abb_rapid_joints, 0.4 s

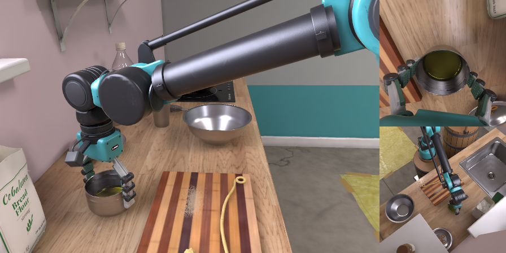R joints -73 28 111 0 90 99, 404 613 27, 0 0 -100, 43 90 0, 103. Camera -89 367 439, 90 10 -43, 10 -99 -3
MoveAbsJ [-73.4,28.1,110.6,0.0,89.9,98.7], vmax, fine, tool0;
g_MoveTo 103.4;

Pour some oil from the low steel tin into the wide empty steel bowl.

MoveAbsJ [-73.5,27.8,109.7,0.0,89.9,98.8], vmax, fine, tool0;
g_MoveTo 92.0;
